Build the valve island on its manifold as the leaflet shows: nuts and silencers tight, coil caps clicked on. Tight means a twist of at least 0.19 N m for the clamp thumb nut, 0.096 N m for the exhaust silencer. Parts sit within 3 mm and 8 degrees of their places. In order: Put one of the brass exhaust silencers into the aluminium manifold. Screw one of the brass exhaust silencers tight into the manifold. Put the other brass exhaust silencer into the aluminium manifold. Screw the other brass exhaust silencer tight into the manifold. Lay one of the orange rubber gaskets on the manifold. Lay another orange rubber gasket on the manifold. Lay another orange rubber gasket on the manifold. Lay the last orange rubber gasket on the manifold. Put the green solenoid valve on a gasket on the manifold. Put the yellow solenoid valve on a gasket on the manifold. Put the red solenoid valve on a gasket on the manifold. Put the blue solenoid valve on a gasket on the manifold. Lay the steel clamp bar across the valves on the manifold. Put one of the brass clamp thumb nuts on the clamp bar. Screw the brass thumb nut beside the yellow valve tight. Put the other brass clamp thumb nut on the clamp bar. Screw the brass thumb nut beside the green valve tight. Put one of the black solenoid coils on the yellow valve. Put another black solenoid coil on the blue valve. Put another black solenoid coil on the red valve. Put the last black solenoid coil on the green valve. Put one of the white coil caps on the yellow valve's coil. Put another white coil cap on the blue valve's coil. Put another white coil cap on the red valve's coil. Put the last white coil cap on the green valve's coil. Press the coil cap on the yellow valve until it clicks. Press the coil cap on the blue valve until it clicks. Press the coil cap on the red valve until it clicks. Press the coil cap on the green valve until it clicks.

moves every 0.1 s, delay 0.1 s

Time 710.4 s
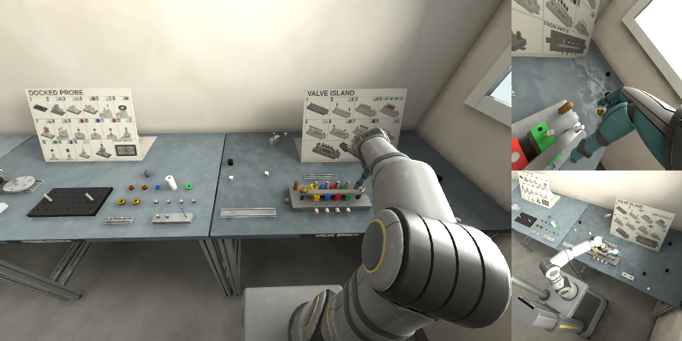C544 R593612351502600500595498530059t512490603i513585605m505537563e541548268

R547495505500512500500t500511501i499489500
R556502505500515500500t500512501i500492499
R560510506500516500500t500510500i500492499
R560515505500516500500t500507499e533515531
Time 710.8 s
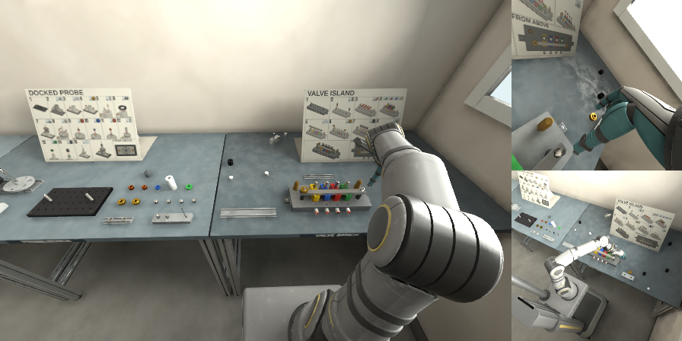C544 R608611352502600500599498516041t513502605i513573605m505537563e549551277

R551517504500513500500t500508499i500495500e530515526
R540515502500510499500t500502500i500499500e524513519
R524510501500506499500t501508500i501488499m500500499
R511505501t500501500i500498500
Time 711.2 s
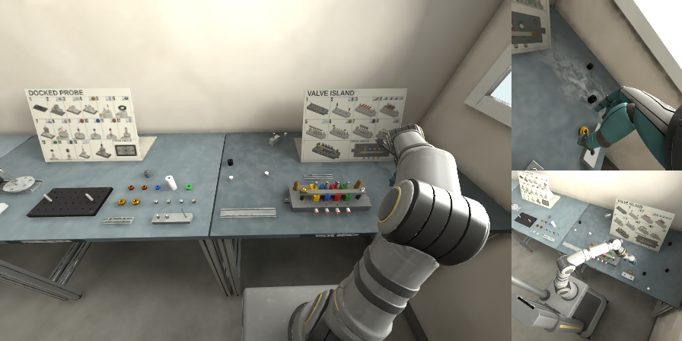C544 R623615353501600499600499502032t513509605i513569605m505537563e556555284

Rt500503500i500498500
Rt500506499i500496500
Rt500502500i500501500m500500501
hold
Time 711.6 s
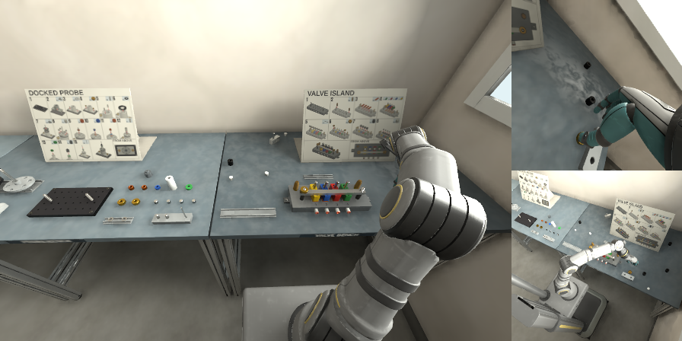C544 R626617353502600499600498500026t513512605i513564605m505537562e558556285

R500501501497500500500
R501505502490500500500
R501508503483500500500
R502510503478500500500
